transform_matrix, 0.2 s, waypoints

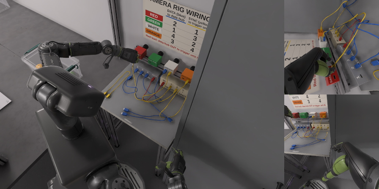R 312 -144 136, -14 61 -78, 98 22 0, 96, tips 15 -12 123, 21 106 124, 4 106 125, -13 107 122, -28 104 102. L 505 450 179, 61 33 -72, -48 88 0, 1, tips 11 -35 124, 16 -56 126, 6 -45 63, -10 -43 56, -22 -41 51. Base. Camera 61 -356 1085, 30 50 -81, 85 -53 -1
right matrix: -0.166 0.976 -0.139 0.312 0.761 0.217 0.611 -0.144 0.627 -0.005 -0.779 0.136; gripper: 0.096; thumb: 0.015 -0.012 0.123; index: 0.021 0.106 0.124; middle: 0.004 0.106 0.125; ring: -0.013 0.107 0.122; little: -0.028 0.104 0.102
left matrix: -0.638 -0.476 0.605 0.505 -0.342 0.880 0.330 0.450 -0.689 0.004 -0.724 0.179; gripper: 0.001; thumb: 0.011 -0.035 0.124; index: 0.016 -0.056 0.126; middle: 0.006 -0.045 0.063; ring: -0.010 -0.043 0.056; little: -0.022 -0.041 0.051
base: 0.000 0.000 0.000

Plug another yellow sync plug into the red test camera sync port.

right matrix: -0.166 0.976 -0.140 0.312 0.761 0.217 0.611 -0.144 0.627 -0.005 -0.779 0.136
left matrix: -0.638 -0.474 0.607 0.509 -0.341 0.880 0.330 0.451 -0.691 0.004 -0.723 0.179; gripper: 0.000; thumb: 0.014 -0.048 0.120; index: 0.018 -0.044 0.122; middle: 0.006 -0.045 0.062; little: -0.021 -0.041 0.051
